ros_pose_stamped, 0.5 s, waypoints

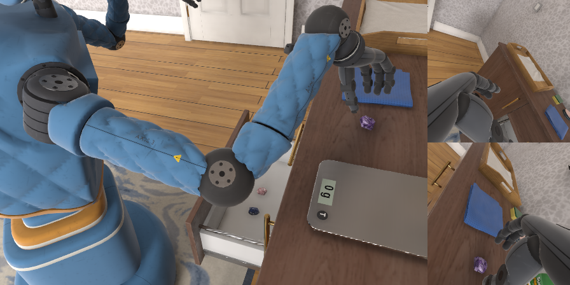R 733 -381 513, 16 -25 -96, 93 37 6, 57, tips 16 10 124, 27 84 124, 6 84 124, -16 84 121. L 552 189 607, 33 -88 -35, -84 -44 31, 96, tips 17 13 122, 29 -106 124, 6 -107 125, -18 -107 121. Camera 238 -830 950, 24 71 -66, 91 -40 -9
right_pose: {position: {x: 0.7329, y: -0.3813, z: 0.5129}, orientation: {x: 0.561, y: 0.814, z: -0.056, w: 0.139}}
right_gripper: {position: 0.0572}
right_thumb: {thumb_x: 0.0162, thumb_y: 0.0101, thumb_z: 0.1237}
right_index: {index_x: 0.0269, index_y: 0.0839, index_z: 0.1243}
right_middle: {middle_x: 0.0056, middle_y: 0.0836, middle_z: 0.1243}
right_ring: {ring_x: -0.0159, ring_y: 0.0840, ring_z: 0.1208}
left_pose: {position: {x: 0.5522, y: 0.1894, z: 0.6067}, orientation: {x: 0.745, y: -0.349, z: 0.405, w: 0.399}}
left_gripper: {position: 0.0960}
left_thumb: {thumb_x: 0.0168, thumb_y: 0.0126, thumb_z: 0.1220}
left_index: {index_x: 0.0291, index_y: -0.1059, index_z: 0.1235}
left_middle: {middle_x: 0.0056, middle_y: -0.1069, middle_z: 0.1246}
left_ring: {ring_x: -0.0180, ring_y: -0.1070, ring_z: 0.1210}

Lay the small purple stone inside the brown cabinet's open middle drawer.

right_pose: {position: {x: 0.7475, y: -0.3900, z: 0.4529}, orientation: {x: 0.561, y: 0.814, z: -0.056, w: 0.138}}
right_gripper: {position: 0.0571}
right_thumb: {thumb_x: 0.0171, thumb_y: 0.0115, thumb_z: 0.1237}
right_index: {index_x: 0.0269, index_y: 0.0815, index_z: 0.1243}
right_middle: {middle_x: 0.0056, middle_y: 0.0822, middle_z: 0.1243}
right_ring: {ring_x: -0.0159, ring_y: 0.0816, ring_z: 0.1208}
left_pose: {position: {x: 0.5523, y: 0.1894, z: 0.6066}, orientation: {x: 0.745, y: -0.348, z: 0.405, w: 0.399}}
